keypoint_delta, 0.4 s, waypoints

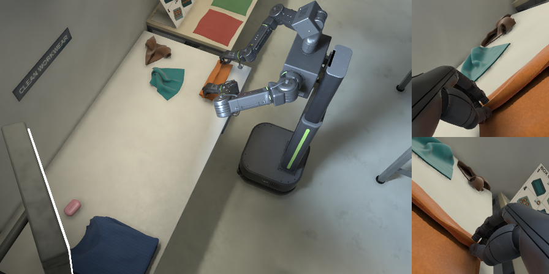R 161 1810 1542, -31 94 13, -87 -34 37, 1, tips 13 34 103, 18 48 105, 3 48 105, -10 43 103, -23 43 92. L 64 1809 1315, -31 94 13, 87 34 -36, 1, tips 14 -34 103, 18 -49 106, 3 -47 105, -11 -41 103, -23 -43 92. Base. Camera 2641, 3 87 49, 100 -3 0

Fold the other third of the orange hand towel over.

R497499502515505494499500501t499491500i500509499m500511500r500516500l498516501 L498499501512504495498500501t499509500i500492500m500488500r499484500l498485501 B500500500
